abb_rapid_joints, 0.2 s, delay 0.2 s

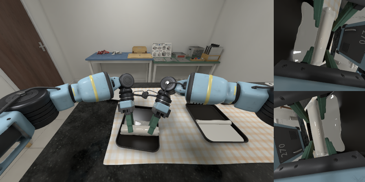R joints 125 29 -104 88 -39 80 -28, 441 -59 38, -57 41 -71, 76 -7 -65, 38. L joints 118 14 -94 72 131 -100 -31, 450 26 36, -65 -15 -74, -76 8 65, 38. Torso joints 384. Base. Head 0 35. Camera 211 0 403, 82 0 -57, 0 -100 0
T_ROB_R: MoveAbsJ [124.8,28.5,-103.9,87.8,-38.6,79.6,-27.5], vmax, fine, tool0;
T_ROB_R: g_MoveTo 38.3;
T_ROB_L: MoveAbsJ [118.2,13.7,-93.5,72.2,130.5,-99.6,-31.1], vmax, fine, tool0;
T_ROB_L: g_MoveTo 38.0;
Set_torso [383.7];
Set_base [0.0,0.0,0.0];
Set_head [0.1,35.1];

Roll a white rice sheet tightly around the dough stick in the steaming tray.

T_ROB_R: MoveAbsJ [125.1,28.9,-103.7,88.5,-38.6,79.6,-27.0], vmax, fine, tool0;
T_ROB_R: g_MoveTo 53.3;
T_ROB_L: MoveAbsJ [118.2,13.7,-93.6,72.3,130.3,-99.4,-30.8], vmax, fine, tool0;
T_ROB_L: g_MoveTo 36.0;
Set_base [0.0,-0.2,0.0];
